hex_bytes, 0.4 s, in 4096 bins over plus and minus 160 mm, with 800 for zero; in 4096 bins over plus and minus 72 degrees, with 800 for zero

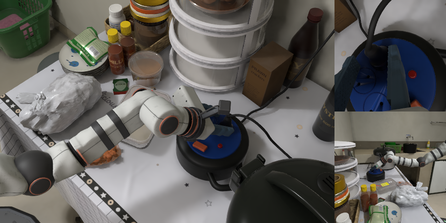R 141 747 511, 74 62 28, 36 0 -93, 49. Camera 852, 0 80 60, 100 0 0

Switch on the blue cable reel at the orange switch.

6F18895697FE74D8077C8
